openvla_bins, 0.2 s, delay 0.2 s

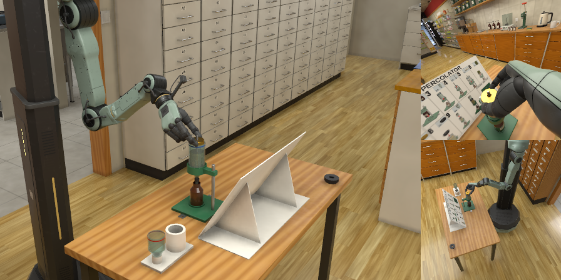R -50 -5 1612, 69 70 16, -18 38 -91, 27, tips 20 24 149, 19 86 150, 8 54 76, -13 51 67. Base. Camera 884, 2 -92 -38

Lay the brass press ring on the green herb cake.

128 128 128 128 128 128 57 127 118 130 126 138 130 128 128 128 128 128 128 128 128 128
